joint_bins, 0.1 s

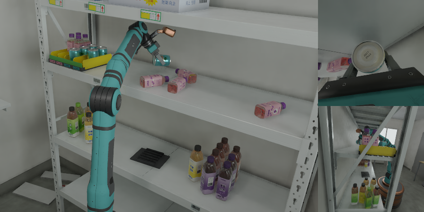R joints -11 5 67 -34 89 58, 740 2 572, 37 -50 -79, 80 60 0, 66. Base. Camera -874 -625 1043, 85 33 -40, 38 -92 5

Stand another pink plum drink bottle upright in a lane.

125 131 127 121 136 142 129 128 128 128
